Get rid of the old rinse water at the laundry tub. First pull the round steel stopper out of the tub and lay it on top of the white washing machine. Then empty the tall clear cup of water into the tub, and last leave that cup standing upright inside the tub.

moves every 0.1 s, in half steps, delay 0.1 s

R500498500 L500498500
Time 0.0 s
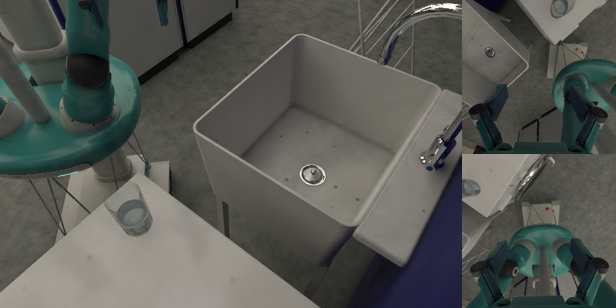C552 R365587352500600500401500490096e316562394 L456581383500600500401500490096e430560439

L508506504
L522520506500496500500
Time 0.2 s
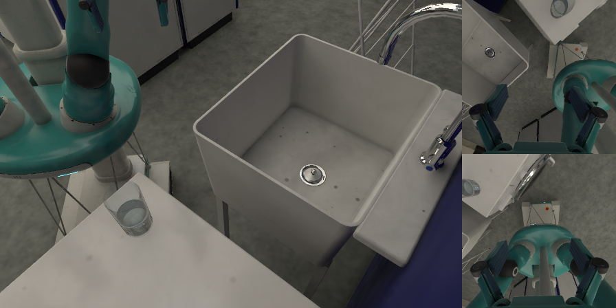C552 R365587352500600500401500490096e316562394 L456581383500600500401500490096e430560439

L540540510497494500500
L557558513494492499494
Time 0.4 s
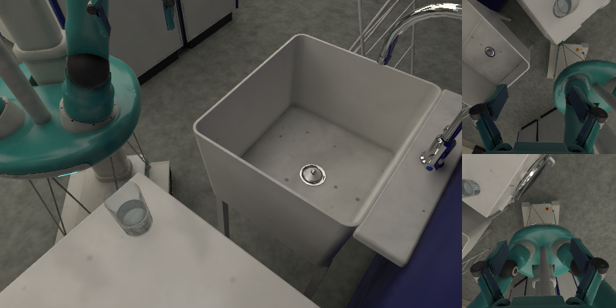C552 R365587352500600500401500490096e316562394 L461586384500600499401500487096e429560441

L566570516494488499500
L572576517496488498490
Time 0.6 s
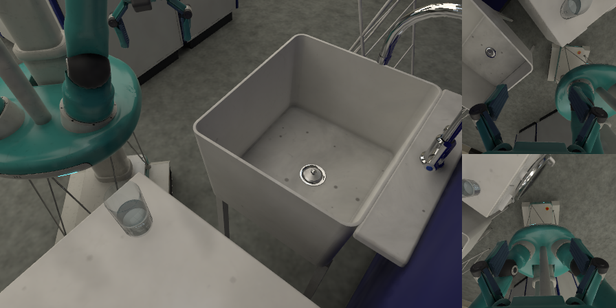C552 R365587352500600500401500490096e316562393 L468594386500600497401499483094e428560442

L575578517495488496500
L576578519495486496495
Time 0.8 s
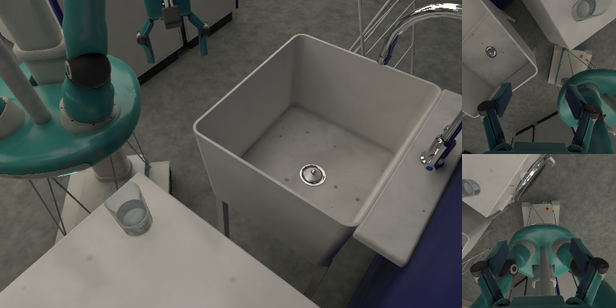C552 R365587352500600500401500490096e316562393 L476603388500600496402499479086e427559441

L577578521495484496500
L576580519493484498495
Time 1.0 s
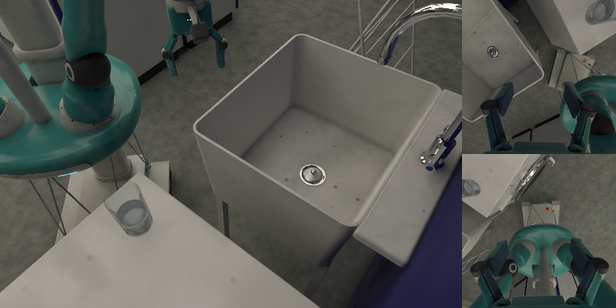C552 R365587352500600500401500490096e316562393 L482609389501600494403499475081e427559440

L574580520492484496500
L575580522494484495495
